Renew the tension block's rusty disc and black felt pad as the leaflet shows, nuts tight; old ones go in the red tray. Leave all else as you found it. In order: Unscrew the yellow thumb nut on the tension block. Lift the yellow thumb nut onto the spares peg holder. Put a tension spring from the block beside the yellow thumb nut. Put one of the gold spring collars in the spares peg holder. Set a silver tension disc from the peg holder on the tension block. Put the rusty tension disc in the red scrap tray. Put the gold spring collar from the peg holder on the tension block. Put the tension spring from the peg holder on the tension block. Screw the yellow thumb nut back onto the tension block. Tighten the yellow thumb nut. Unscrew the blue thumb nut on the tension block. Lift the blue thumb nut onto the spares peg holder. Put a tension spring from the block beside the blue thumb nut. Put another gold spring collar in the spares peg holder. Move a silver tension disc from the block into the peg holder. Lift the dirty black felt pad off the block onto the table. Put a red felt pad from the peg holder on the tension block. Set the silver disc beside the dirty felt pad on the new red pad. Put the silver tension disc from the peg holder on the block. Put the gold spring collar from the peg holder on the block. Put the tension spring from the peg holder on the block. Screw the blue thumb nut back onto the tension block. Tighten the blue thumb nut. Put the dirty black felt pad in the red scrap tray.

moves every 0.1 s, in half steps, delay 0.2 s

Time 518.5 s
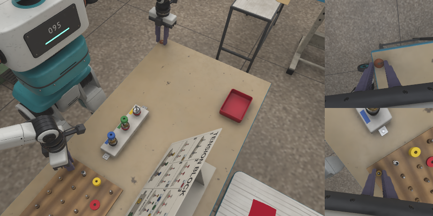C556 R425726338500600500532500405018e362632306 L505732512500600501586500448032e447651557

hold
hold
L500502500
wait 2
L498502502
L495502503
L493502505
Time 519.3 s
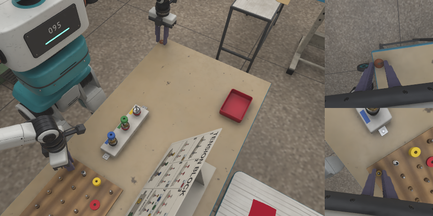C556 R425726338500600500532500405018e362632306 L505732512500600501586500450032e446651557

L493502503
L493502503
L495502503
L495502503
